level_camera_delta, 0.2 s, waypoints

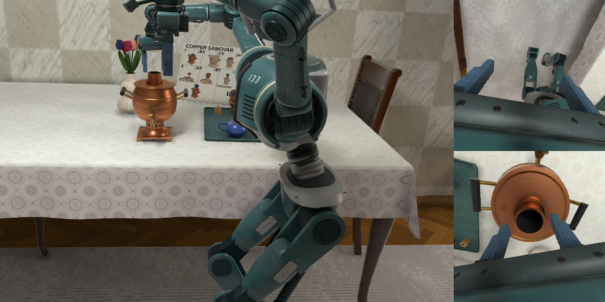R -260 407 1863, 1 100 0, -87 0 -50, 66. L -125 235 1122, 0 100 0, -10 0 100, 110. Base. Camera 1466, 2 37 93, 100 -5 0

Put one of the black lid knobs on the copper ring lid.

R504484502501500500494 L500501500 B500500500
